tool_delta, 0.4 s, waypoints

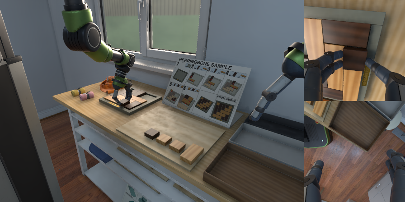R 296 195 344, 0 100 0, 100 0 -6, 126, tips 0 -75 146, 12 74 147, -12 74 147. L -167 438 963, 8 99 10, -65 13 -75, 43, tips 0 30 145, 12 -30 146, -12 -30 146. Base. Camera 1269, 0 42 91, 100 1 0

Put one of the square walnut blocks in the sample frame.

R500500500500500500500 L500501506501500500485t500490498i500507498m500508498 B500500500
